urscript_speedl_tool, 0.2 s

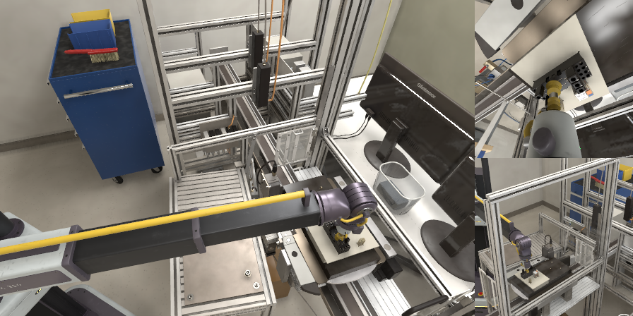R 285 765 406, 2 100 3, 8 -3 100, 0. Camera 866, 0 73 68, 100 0 0

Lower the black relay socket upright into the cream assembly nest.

speedl(in_tool([-0.004, 0.003, 0.007, 0.10, 0.07, 0.00]), a=5)
rq_move(255)
